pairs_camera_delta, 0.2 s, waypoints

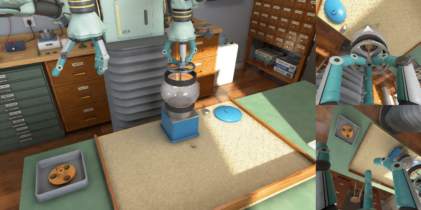R -178 -104 642, 3 84 55, 92 -24 31, 82, tips 0 -101 137, 20 12 146, -20 11 146. L 77 -136 782, 3 84 54, 5 54 -84, 16, tips 0 18 132, 13 -7 132, -13 -7 132. Base. Camera 1393, -3 -84 -55

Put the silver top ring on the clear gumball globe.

R: position x=+0 y=+0 z=+0 grip=-1 thumb thumb_x=+0 thumb_y=+0 thumb_z=+0 index index_x=+0 index_y=+0 index_z=+0 middle middle_x=+0 middle_y=-1 middle_z=-1 | L: position x=+1 y=+8 z=+5 rotation rx=+0.0 ry=+0.0 rz=+0.0 grip=-15 thumb thumb_x=+0 thumb_y=-9 thumb_z=-5 index index_x=-11 index_y=+9 index_z=-9 middle middle_x=+12 middle_y=+8 middle_z=-8 | base forward=+0 left=+0 turn_left=+0.0
